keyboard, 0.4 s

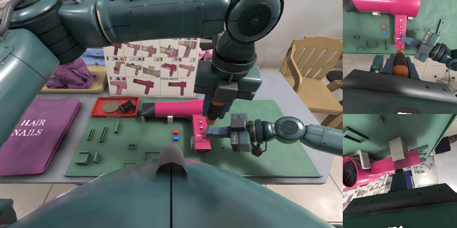R 124 415 250, -86 46 24, -27 0 -96, 0. L 103 272 223, 0 100 0, 98 0 -20, 29. Base. Head 0 52. Camera 508, 0 78 62, 100 0 0

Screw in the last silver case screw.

L> d4 r1 w1 q51 x29
